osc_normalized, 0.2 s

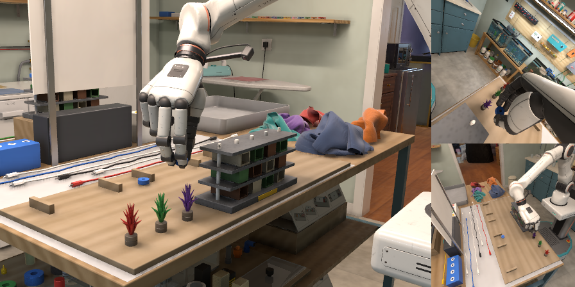R 557 254 983, 2 1 -100, -30 95 0, 18, tips 22 45 177, 34 85 178, 9 82 178, -14 60 80, -31 59 73. Base. Camera -74 975 1233, 59 -78 -23, -79 -61 3

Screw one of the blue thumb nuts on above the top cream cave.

[-0.015, -0.097, 0.118, -0.002, -0.002, 0.220, 0.96, 0.000, 0.000, 0.000, 0.000, 0.000, 0.000, 0.000, 0.000, 0.000, 0.000, 0.000, 0.000, 0.000, 0.000, 0.000, 0.000, 0.000, 0.000]
